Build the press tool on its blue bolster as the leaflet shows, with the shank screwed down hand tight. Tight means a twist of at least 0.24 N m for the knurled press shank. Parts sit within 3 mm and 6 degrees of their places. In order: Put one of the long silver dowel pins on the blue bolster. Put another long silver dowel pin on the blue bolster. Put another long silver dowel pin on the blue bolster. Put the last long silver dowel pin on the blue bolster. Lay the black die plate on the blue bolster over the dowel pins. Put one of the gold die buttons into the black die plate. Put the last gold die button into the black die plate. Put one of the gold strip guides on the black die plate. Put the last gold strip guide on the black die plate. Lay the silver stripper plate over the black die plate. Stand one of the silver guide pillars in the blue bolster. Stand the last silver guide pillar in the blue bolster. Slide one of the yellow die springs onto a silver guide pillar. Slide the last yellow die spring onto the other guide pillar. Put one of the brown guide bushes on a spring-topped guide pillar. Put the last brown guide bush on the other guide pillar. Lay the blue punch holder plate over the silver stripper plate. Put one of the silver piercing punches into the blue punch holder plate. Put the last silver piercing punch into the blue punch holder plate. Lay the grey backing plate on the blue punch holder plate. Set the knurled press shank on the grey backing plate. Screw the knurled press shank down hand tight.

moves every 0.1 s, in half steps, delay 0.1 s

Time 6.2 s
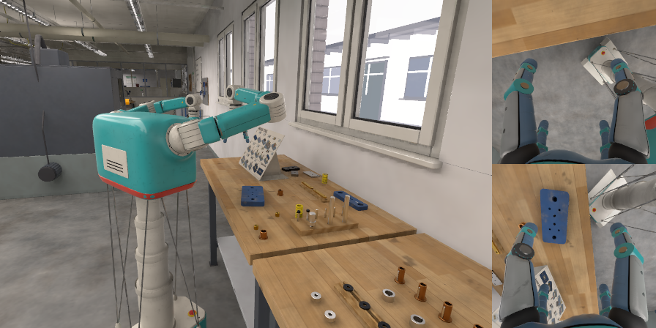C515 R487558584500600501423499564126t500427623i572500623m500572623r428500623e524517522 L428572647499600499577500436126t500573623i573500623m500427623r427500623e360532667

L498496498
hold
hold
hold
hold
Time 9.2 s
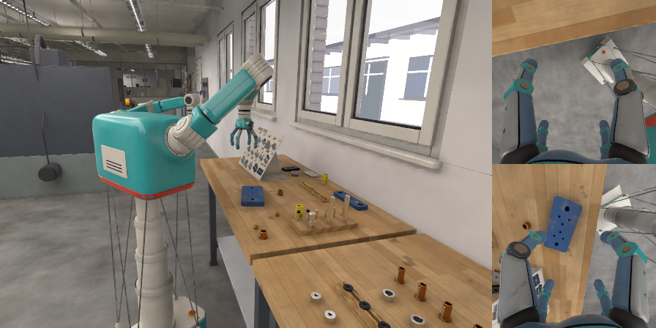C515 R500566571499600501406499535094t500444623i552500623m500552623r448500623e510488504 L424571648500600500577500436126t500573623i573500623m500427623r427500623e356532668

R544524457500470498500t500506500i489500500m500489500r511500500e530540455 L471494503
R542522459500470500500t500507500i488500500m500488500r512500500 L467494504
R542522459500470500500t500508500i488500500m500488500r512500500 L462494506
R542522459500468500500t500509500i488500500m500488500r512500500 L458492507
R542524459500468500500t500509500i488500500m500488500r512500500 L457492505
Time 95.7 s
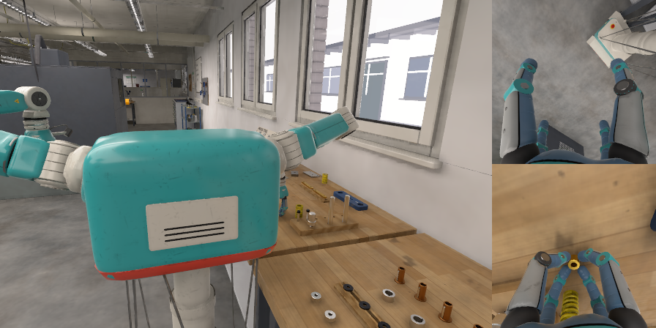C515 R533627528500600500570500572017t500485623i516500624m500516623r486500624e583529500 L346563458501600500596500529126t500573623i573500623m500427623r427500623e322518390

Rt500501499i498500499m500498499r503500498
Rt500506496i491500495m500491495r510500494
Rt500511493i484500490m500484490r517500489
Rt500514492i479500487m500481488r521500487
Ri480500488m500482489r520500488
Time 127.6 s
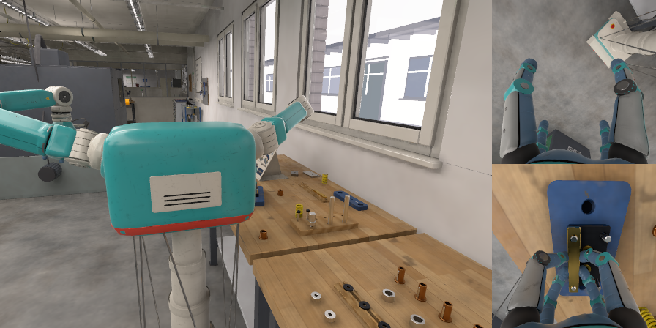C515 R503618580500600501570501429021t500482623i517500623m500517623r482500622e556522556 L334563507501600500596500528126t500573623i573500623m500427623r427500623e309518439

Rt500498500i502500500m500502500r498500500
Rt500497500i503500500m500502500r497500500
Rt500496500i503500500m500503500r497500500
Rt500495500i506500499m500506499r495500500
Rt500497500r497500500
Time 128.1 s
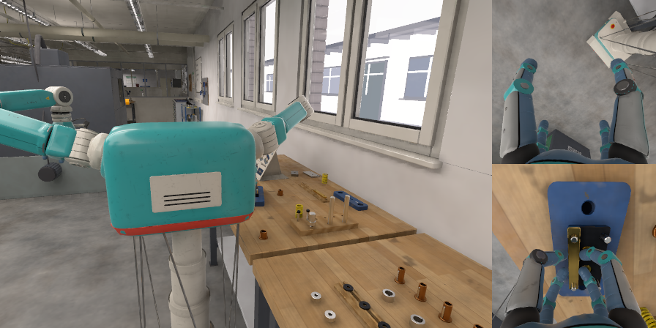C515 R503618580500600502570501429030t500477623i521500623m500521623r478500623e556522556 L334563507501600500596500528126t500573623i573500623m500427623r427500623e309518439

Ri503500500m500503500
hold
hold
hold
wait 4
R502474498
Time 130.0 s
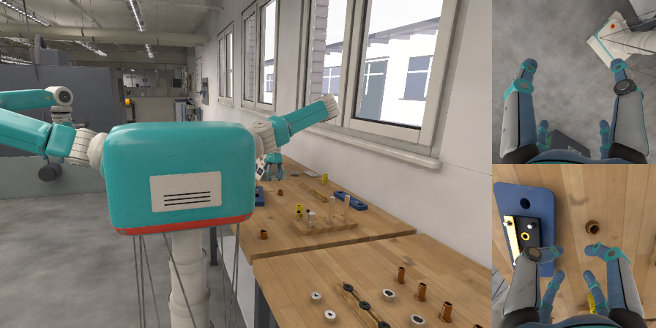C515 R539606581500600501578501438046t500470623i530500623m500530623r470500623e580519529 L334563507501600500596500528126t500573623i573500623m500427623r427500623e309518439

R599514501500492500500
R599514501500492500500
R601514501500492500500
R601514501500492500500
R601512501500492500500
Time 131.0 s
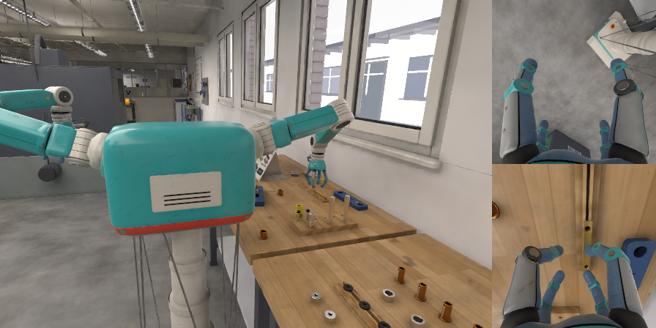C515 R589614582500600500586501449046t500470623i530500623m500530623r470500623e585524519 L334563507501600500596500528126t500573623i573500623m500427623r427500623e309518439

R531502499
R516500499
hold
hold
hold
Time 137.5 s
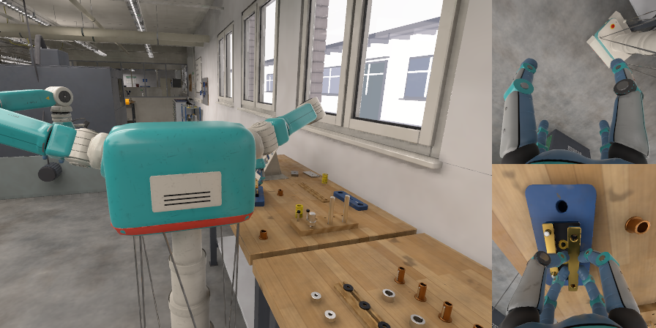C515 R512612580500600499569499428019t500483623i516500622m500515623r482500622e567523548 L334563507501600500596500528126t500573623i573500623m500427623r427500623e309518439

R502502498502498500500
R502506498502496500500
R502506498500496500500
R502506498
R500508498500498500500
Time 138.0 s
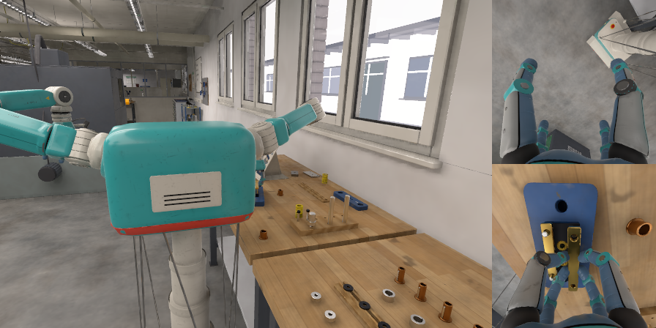C515 R513614580500600499571500430019t500483623i516500622m500515623r482500622e567523548 L334563507501600500596500528126t500573623i573500623m500427623r427500623e309518439

R500508498
R500506498
R500506498
R500506500
R500506500r522500488
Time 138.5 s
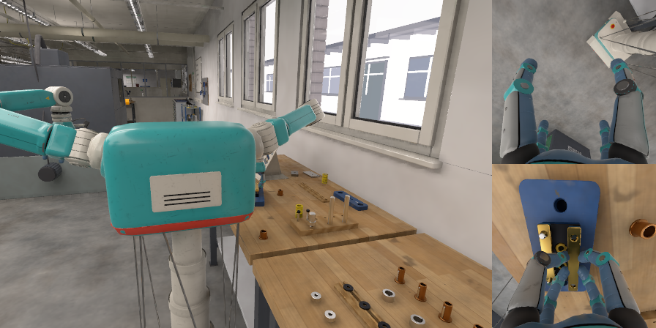C515 R513617580500600499571500430019t500483623i516500622m500515623r482500622e566525549 L334563507501600500596500528126t500573623i573500623m500427623r427500623e309518439

R500506498
R500504498
hold
hold
hold
R500498498t500509496i488500494m500487494r511500495
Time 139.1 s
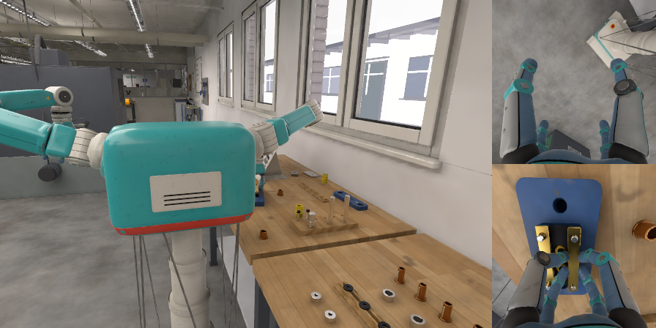C515 R513618580500600499571500430019t500483623i516500622m500515623r482500622e566525549 L334563507501600500596500528126t500573623i573500623m500427623r427500623e309518439

Rt500501500i499500500m500499500r501500500
Rt500499500i501500500m500501500r499500500
Rt500498500i502500500m500502500r498500500
Rt500496499i503500499m500503499r497500499
Rt500495499i505500499m500507499r495500499
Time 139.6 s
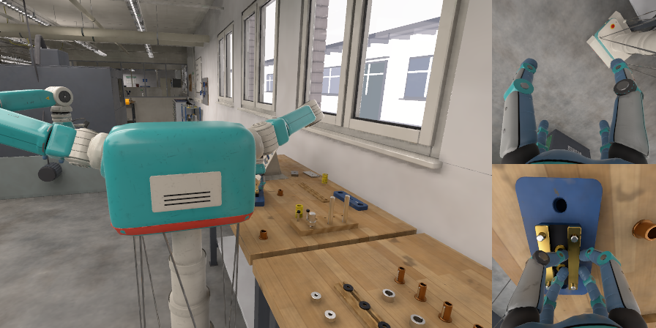C515 R513618579500600499571500430027t500479623i520500623m500519623r479500623e566525549 L334563507501600500596500528126t500573623i573500623m500427623r427500623e309518439

Rt500495499i506500500m500507499r494500500
Rt500497500i504500500m500505500r497500500
Rt500499500m500502500r500500501
hold
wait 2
Ri500500501
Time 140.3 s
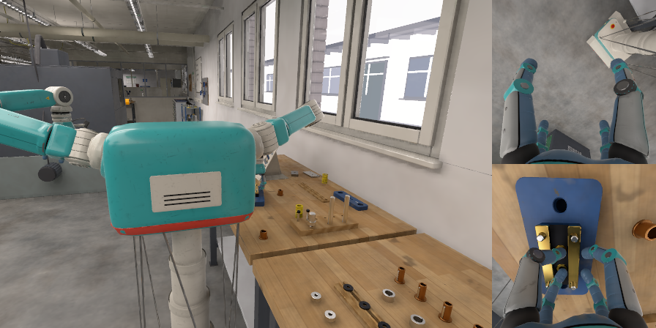C515 R513618579500600499571500430036t500475623i525500623m500525623r476500623e566525549 L334563507501600500596500528126t500573623i573500623m500427623r427500623e309518439

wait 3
R504472499
R514450500t500496501i505500500m500505501r495500500
R545456500502496500500t500487501i513500500m500513501r487500500
R579474500500494500500t500480500i521500500m500521500r479500500
R604486500500492500500t500475500i526500500m500526500r474500500
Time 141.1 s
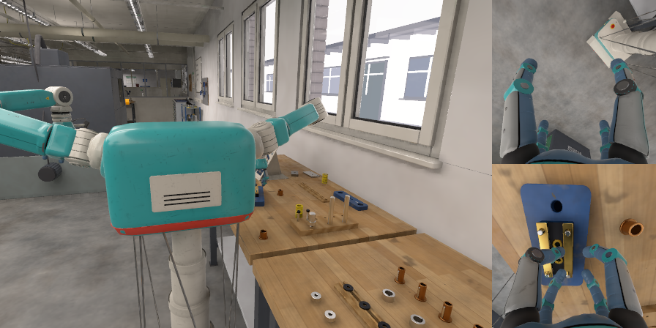C515 R522610580500600500573500432058t500464624i535500624m500535624r465500624e573522540 L334563507501600500596500528126t500573623i573500623m500427623r427500623e309518439

R610492499500492500500t500477499i525500499m500525499r475500499
R610494499500492500500i517500499r483500499
R608496500500492500500
R610496499500492500500
R611494495500494500500m500501500
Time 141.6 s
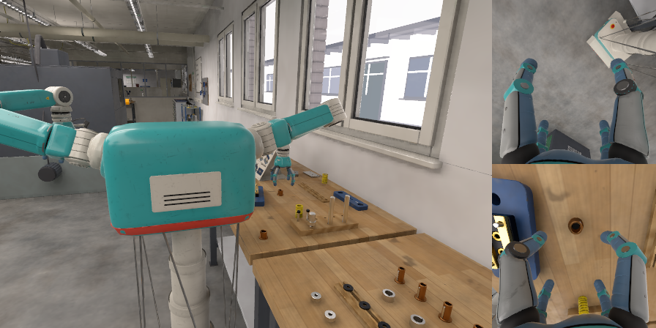C515 R549609580499600500578501437104t500441623i559500623m500559623r441500623e584523523 L334563507501600500596500528126t500573623i573500623m500427623r427500623e309518439

R610494489500494498500
R610496485500492498500
R607496480500492500500
R606494476500492500500
R604494471500492500500e510506463
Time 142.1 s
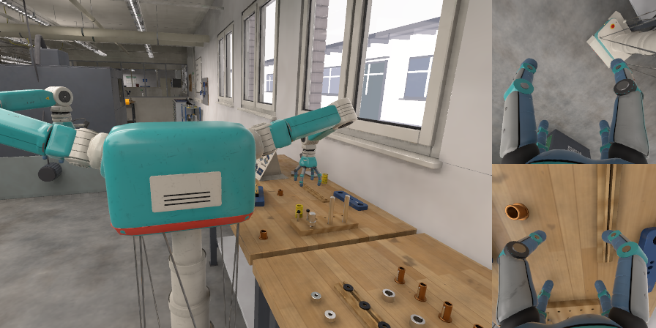C515 R579609577500600500581500442105t500441623i559500623m500560623r441500623e588522511 L334563507501600500596500528126t500573623i573500623m500427623r427500623e309518439

R605494468500492500500
R602496463500492500500
R603496457500492498500
R599494454500492498500
R597494454500492500500
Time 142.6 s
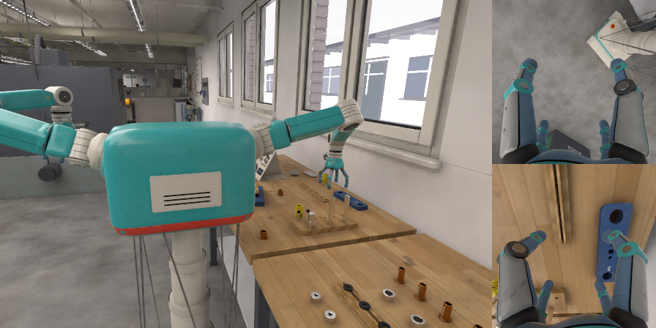C515 R608608567500600501586500448105t500441623i559500623m500560623r441500623e589523503 L334563507501600500596500528126t500573623i573500623m500427623r427500623e309518439

R595496454500492500500
R588496459500494500500
R576494462500494500500
R562494470500494498500e497498520
R546496480500496498500e496498524
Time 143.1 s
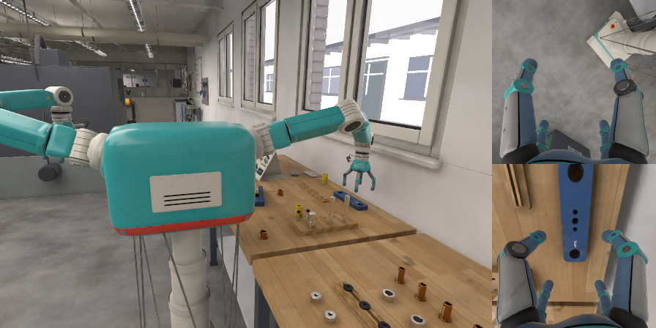C515 R633607555500600501589500454105t500441623i559500623m500560623r441500623e589523505 L334563507501600500596500528126t500573623i573500623m500427623r427500623e309518439

R531498485e497500520
R516498493
hold
hold
R500498500
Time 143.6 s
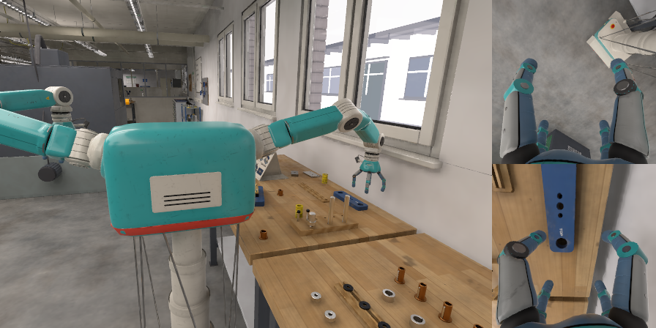C515 R637607553500600501589500455105t500441623i559500623m500560623r441500623e589523508 L334563507501600500596500528126t500573623i573500623m500427623r427500623e309518439

hold
hold
B504500500
B512500500
B519500499
B527499496
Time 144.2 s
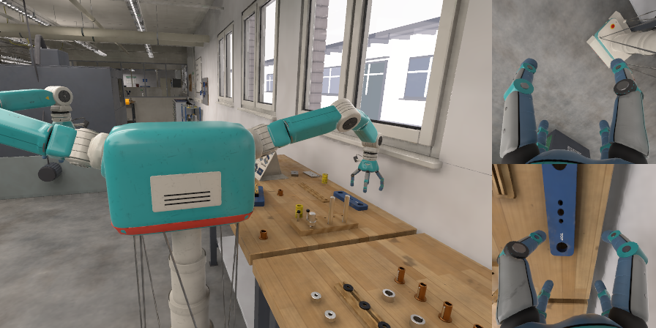C515 R635607559500600501589500455105t500441623i559500623m500560623r441500623e587523514 L332563510500600500596500528126t500573623i573500623m500427623r427500623e307518443

B535499494
B542499494
B548499494
B554498493
B559498493
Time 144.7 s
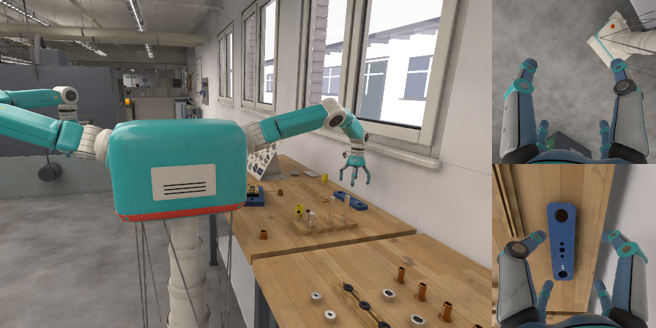C515 R628607584500600501589500455105t500441623i559500623m500560623r441500623e580523536 L325563537501600500596500528126t500573623i573500623m500427623r427500623e301518466

B564498494
B567498495
B569498496
B571498498
B571498499
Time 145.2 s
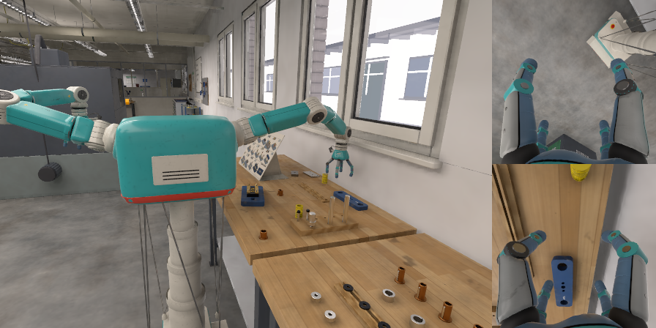C515 R620607614500600500589500454105t500441623i559500623m500560623r441500623e571523570 L316563571501600500596500527126t500573623i573500623m500427623r427500623e290518503

B570498500
B569498502
B566498503
B562498503
B558498504
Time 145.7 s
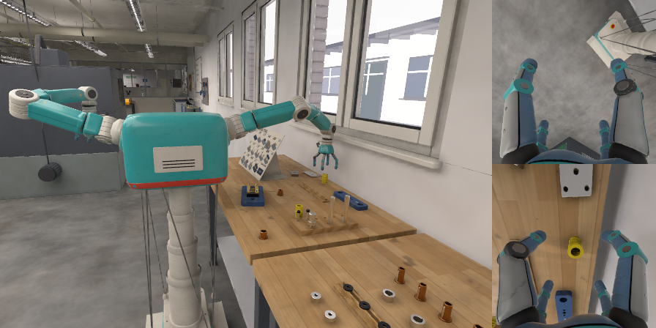C515 R611607648500600500588500453105t500441623i559500623m500560623r441500623e562523603 L307563608501600499597500526126t500573623i573500623m500427623r427500623e280518540

B553498504
B546498504
B540498505
B533499507
B525499508
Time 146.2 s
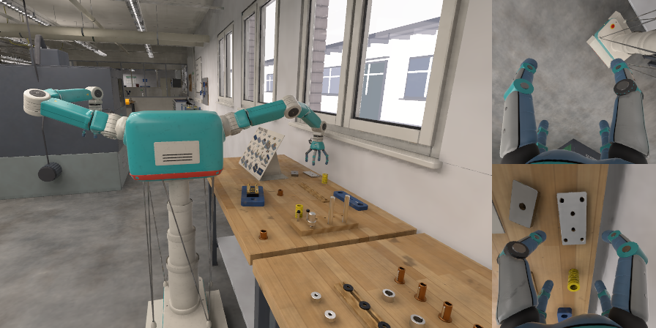C515 R606607671500600500588500452105t500441623i559500623m500560623r441500623e556523625 L301563633501600499597500525126t500573623i573500623m500427623r427500623e274518565

B517499508
B508499508
hold
hold
hold
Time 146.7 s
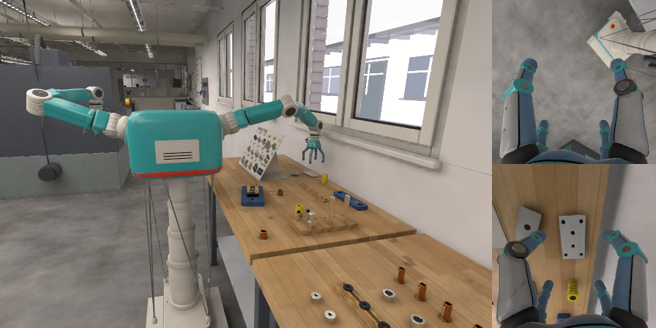C515 R604607676500600501588500453105t500441623i559500623m500560623r441500623e554523632 L300563634500600500597500526126t500573623i573500623m500427623r427500623e273518567

hold
R500500502
R495514503500498500500
R493528503
R495538503500496500500
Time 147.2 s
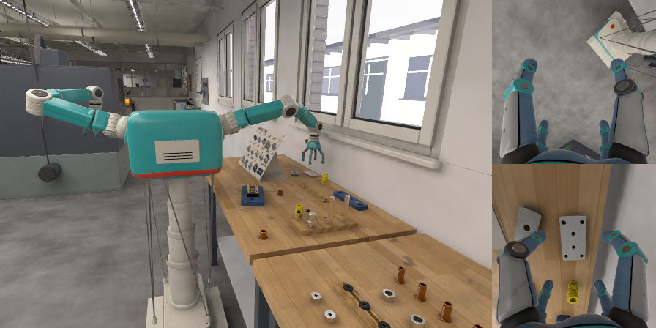C515 R603610677500600501589500454105t500441623i559500623m500560623r441500623e554524634 L300563634501600500597500526126t500573623i573500623m500427623r427500623e273518567

R498538502
R500530500500498500500
R502520498500498500500
R502510498
R500502500
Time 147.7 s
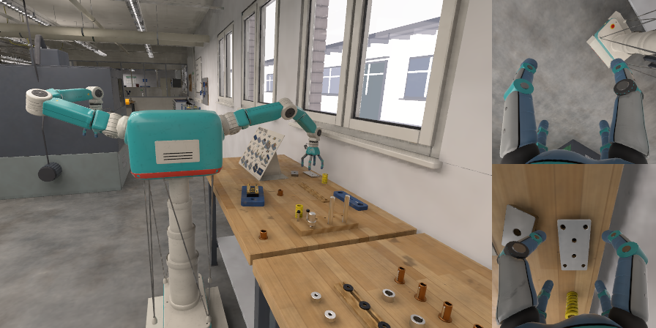C515 R603618677500600500590500456105t500441623i559500623m500560623r441500623e554527639 L300563634501600500597500526126t500573623i573500623m500427623r427500623e273518567

hold
R500496498
hold
R500498498
hold
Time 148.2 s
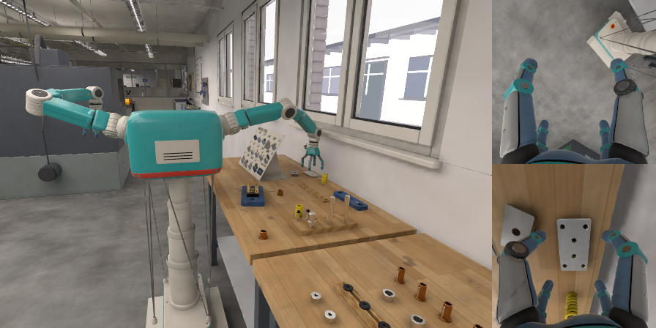C515 R603618677500600500590500456105t500441623i559500623m500560623r441500623e554527639 L300563634501600500597500526126t500573623i573500623m500427623r427500623e273518567

hold
hold
hold
R498498502
hold
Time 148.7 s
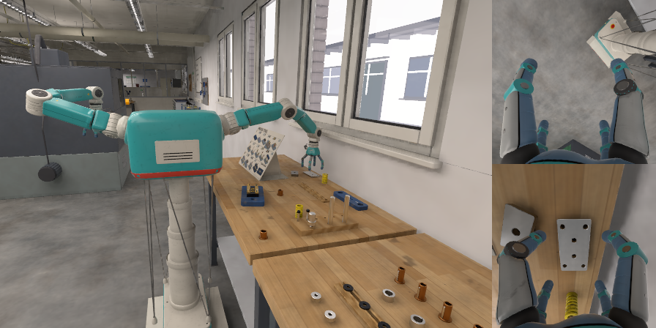C515 R603618677500600500590500456105t500441623i559500623m500560623r441500623e554527639 L300563634501600500597500526126t500573623i573500623m500427623r427500623e273518567

hold
hold
R500510500
R500522502
R499530504
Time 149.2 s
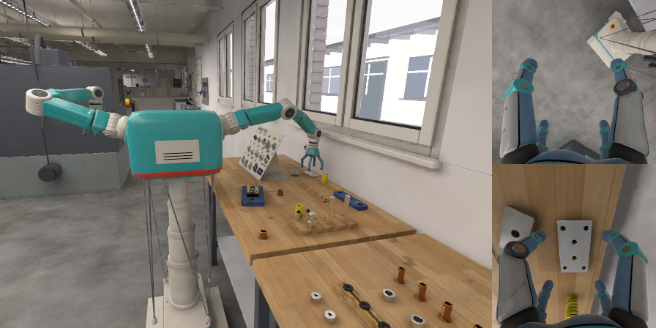C515 R603621677500600500590500456105t500441623i559500623m500560623r441500623e554528640 L300563634501600500597500526126t500573623i573500623m500427623r427500623e273518567

R499530504e502522514
R500526500
R500522498
R500518502
R500514500
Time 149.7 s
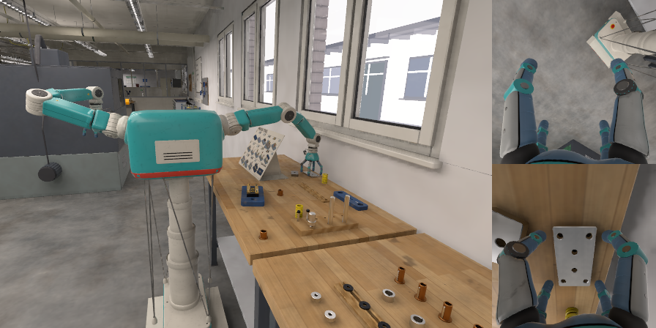C515 R602629678500600500590500456105t500441623i559500623m500560623r441500623e554533644 L300563634501600500597500526126t500573623i573500623m500427623r427500623e273518567

hold
R500500498
Rt500505500i496500500m500495500r505500500
Rt500506500i495500500
Ri495500500m500495500r506500500
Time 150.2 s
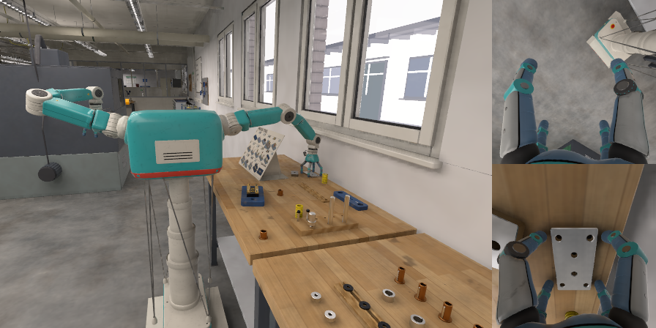C515 R602629678500600500590500456097t500445623i556500623m500556623r445500623e554534644 L300563634501600500597500526126t500573623i573500623m500427623r427500623e273518567

Ri495500500m500495500r506500500
Ri495500500m500495500r506500500
Rt500501500i495500500m500495500r506500500
Rt500502500i495500500m500495500r505500500
Rt500504500i495500500m500495500r506500500
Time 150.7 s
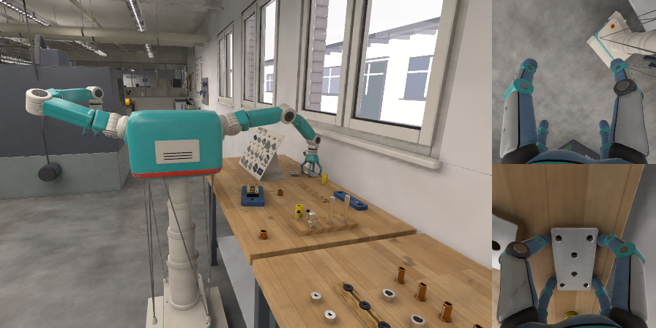C515 R602629678500600500590500456089t500447623i550500623m500550623r451500623e554534644 L300563634501600500597500526126t500573623i573500623m500427623r427500623e273518567

Rt500504500i499500500m500499500r501500500
Rt500504500
Rt500500501i501500500
Rt500514499i477500497m500477497r523500497
Rt500529494i456500486m500456486r544500486
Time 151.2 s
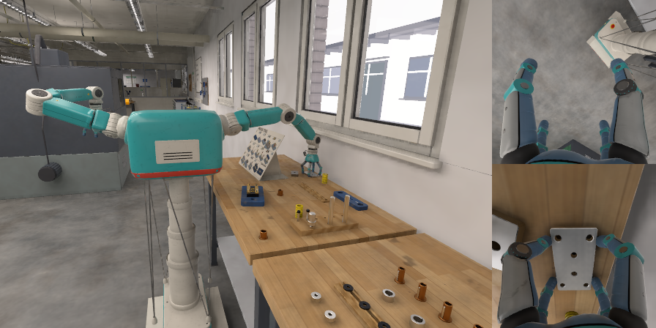C515 R602629678500600500590500456083t500452623i547500623m500548623r453500623e554534644 L300563634501600500597500526126t500573623i573500623m500427623r427500623e273518567

Rt500540486i445500473m500444473r555500473
Ri447500474m500446474 L500498500
hold
hold
R489478496
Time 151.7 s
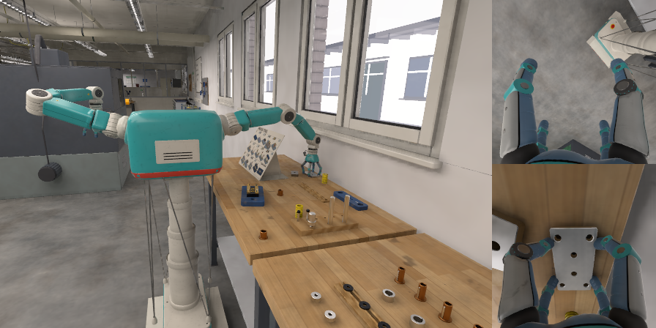C515 R602629678500600500590500456078t500454623i545500623m500546623r455500623e554534644 L300563634500600500597500526126t500573623i573500623m500427623r427500623e273518567

R475456492500498500500
R454438486
R436430481500496502500
R442414484500494502500
R459400489
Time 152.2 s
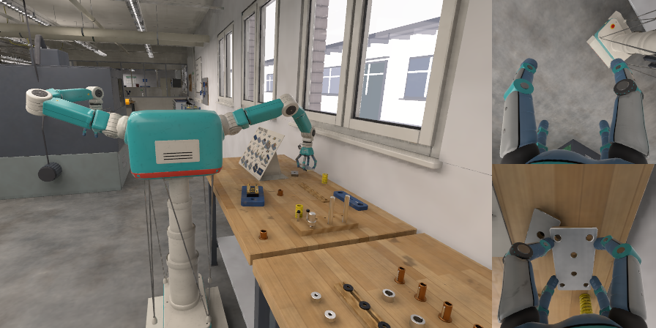C515 R590613675500600500591500459078t500454623i545500623m500546623r455500623e554519626 L300563634500600499597500526126t500573623i573500623m500427623r427500623e273518567

R475390494500496500500e491466434
R483388495500494502500e490476443
R487390496500494502500
R487388496498494500500
R485390495498494500500
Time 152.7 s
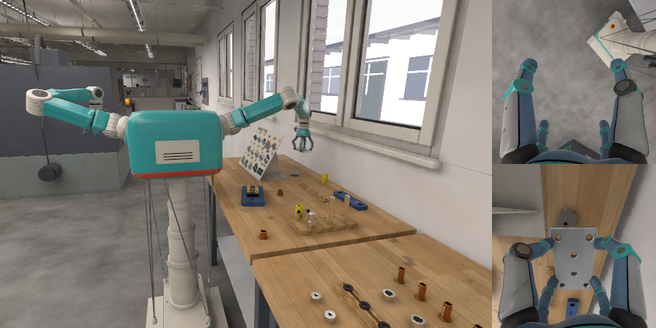C515 R585580673500600500593499464078t500454623i545500623m500546623r455500623e551511612 L300563634500600500597500526126t500573623i573500623m500427623r427500623e273518567

R482390497500494502500
R471394501
R458400507500496502500e493490484
R437418513500494500500e495494491
R419438522500494500500
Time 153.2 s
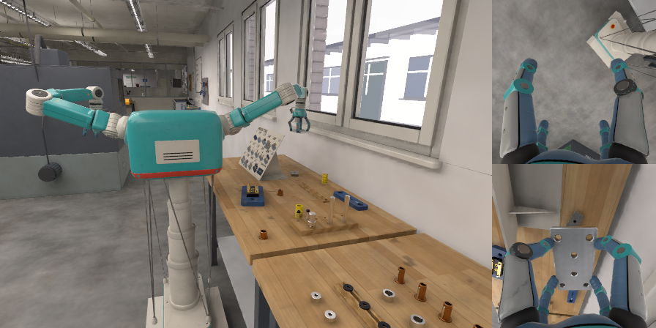C515 R575556674500600500595500468078t500454623i545500623m500546623r455500623e548507607 L300563634500600500597500526126t500573623i573500623m500427623r427500623e273518567

R406462528500494500500
R399484531500494500500
R395496534500496502500
R395502534500496502500
R397504535500494500500
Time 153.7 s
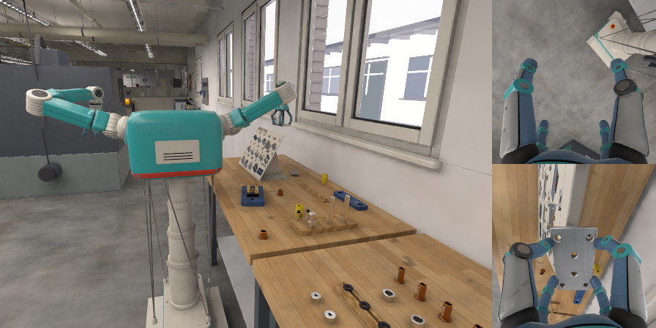C515 R544552684500600499596500473078t500454623i545500623m500546623r455500623e548506611 L300563634500600500597500526126t500573623i573500623m500427623r427500623e273518567

R397504535500494500500
R395502534500494502500
R395502534500494502500
R397504533500496500500
R397504533500496500500
